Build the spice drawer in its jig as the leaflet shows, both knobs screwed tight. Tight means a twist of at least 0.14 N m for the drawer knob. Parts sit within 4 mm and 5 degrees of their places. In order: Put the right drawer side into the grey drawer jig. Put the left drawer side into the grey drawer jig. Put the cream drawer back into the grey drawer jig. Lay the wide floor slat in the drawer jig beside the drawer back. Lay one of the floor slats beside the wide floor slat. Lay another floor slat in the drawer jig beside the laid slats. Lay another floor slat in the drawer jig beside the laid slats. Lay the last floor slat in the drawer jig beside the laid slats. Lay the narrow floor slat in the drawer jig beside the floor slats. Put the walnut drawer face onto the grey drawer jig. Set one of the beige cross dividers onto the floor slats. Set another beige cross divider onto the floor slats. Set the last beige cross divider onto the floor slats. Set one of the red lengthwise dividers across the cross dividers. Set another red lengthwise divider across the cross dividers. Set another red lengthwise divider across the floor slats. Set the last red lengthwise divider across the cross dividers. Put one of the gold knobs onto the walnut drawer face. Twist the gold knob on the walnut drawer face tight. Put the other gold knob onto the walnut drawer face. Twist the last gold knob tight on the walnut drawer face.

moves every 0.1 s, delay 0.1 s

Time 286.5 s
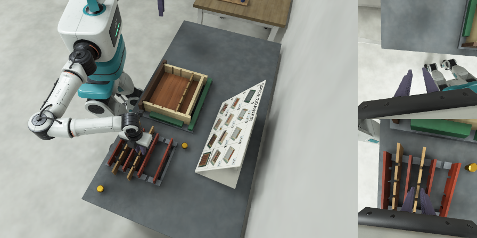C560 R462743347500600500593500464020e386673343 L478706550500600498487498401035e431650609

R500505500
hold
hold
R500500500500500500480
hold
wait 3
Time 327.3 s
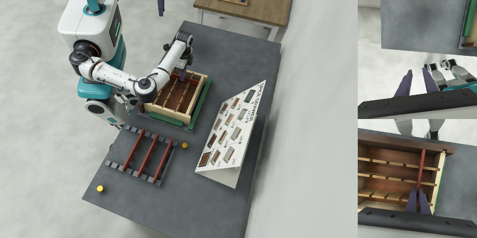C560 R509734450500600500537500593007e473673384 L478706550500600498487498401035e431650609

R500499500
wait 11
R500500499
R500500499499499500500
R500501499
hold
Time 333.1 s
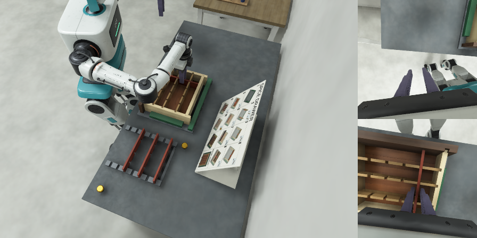C560 R509735450500600500536500593020e473674384 L478706550500600498487498401035e431650609

R490470484500508500500
R482482469500514500500
R478492462500517500500
R476497461500518500500
R476500462500518501500
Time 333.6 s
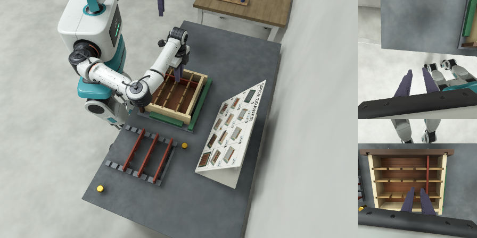C560 R503723439501600500552500585020e466669373 L478706550500600498487498401035e431650609

R477502462500518501500
R477502463500518501500
R477502464500518501500
R478502464500518501500
R479502463500518501500
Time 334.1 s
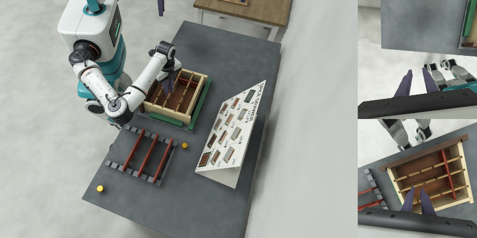C560 R491723418501600500578499563020e449670356 L478706550500600498487498401035e431650609

R479502463500518501500
R479501464499518500500
R479500464499518500500
R479500464500518501500
R478499463500518501500
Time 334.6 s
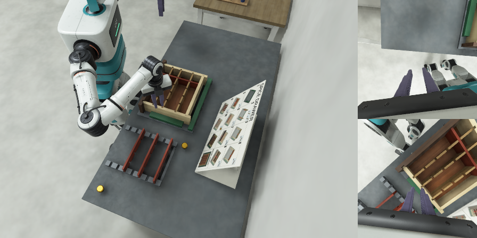C560 R479724396501600500596499529020e422671343 L478706550500600498487498401035e431650609

R478499463500518501500
R478500463500518500500
R478500462499518500500
R477500462499518500500
R477500462500518501500
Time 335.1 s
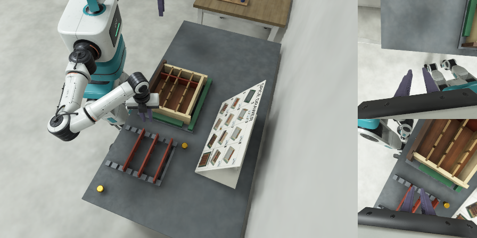C560 R468724377501600500600499498020e402671341 L478706550500600498487498401035e431650609

R478502464500518501500e465503504
R479505467499516500500
R483512473499512500500
R488520480500508501500
R494524489500505501500e489502503 Le500500501
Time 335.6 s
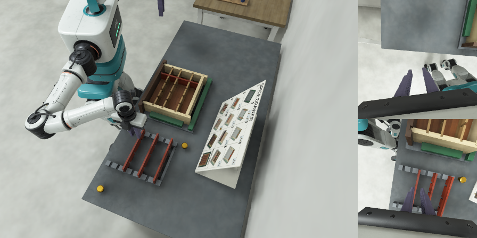C560 R457727357500600500594500467020e382671344 L478705550500600498487498401035e431650609

R498522496
R500516500
R500512500
R501506500
hold
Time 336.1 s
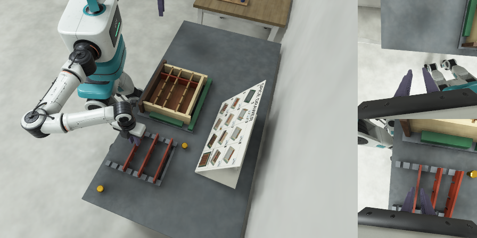C560 R456736355500600500593500464020e380672344 L478706550500600498487498401035e432650609

hold
hold
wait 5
R500504500
R500508500
R499510500
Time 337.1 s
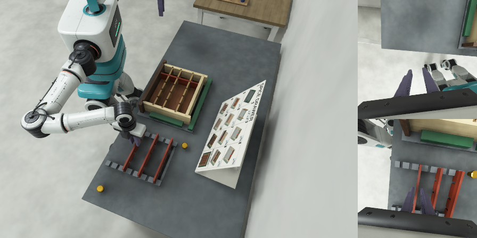C560 R456737355500600500593500464020e381672344 L478706550500600498487498401035e432650609

R499512500
R500512500
R500510500
R500507500
R501504500
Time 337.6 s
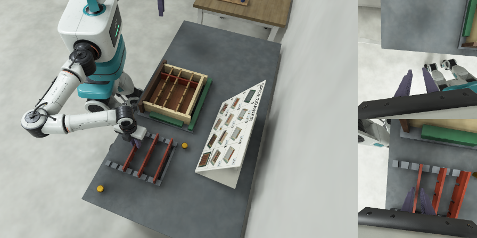C560 R456743355500600500593500464020e381671344 L478706550500600498487498401035e432650609

R501502500
hold
hold
R500500500500500499480
hold
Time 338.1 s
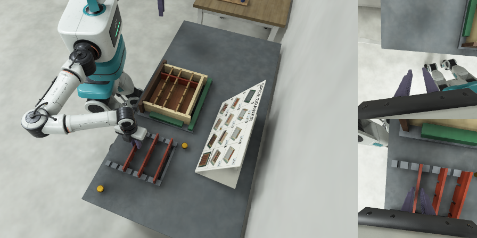C560 R456745355500600500593500464020e381671344 L478706550500600498487498401035e432650609

hold
hold
hold
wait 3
R500493500
R500484500
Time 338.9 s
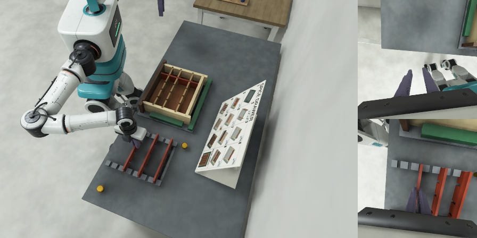C560 R456745355501600500593500464007e380671344 L478706550500600498487498401035e432650609

R499472500
R499463500e501504499
R499456501
R502454503500502501500
R509463514500507501500
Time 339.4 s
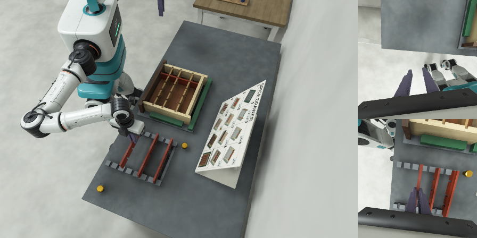C560 R456728356501600500593499464007e380672344 L478705550500600498487498401035e432650609

R517476525500513501500
R520488531500516501500
R521495532500517500500
R521498533500517500500
R520499533501518500500
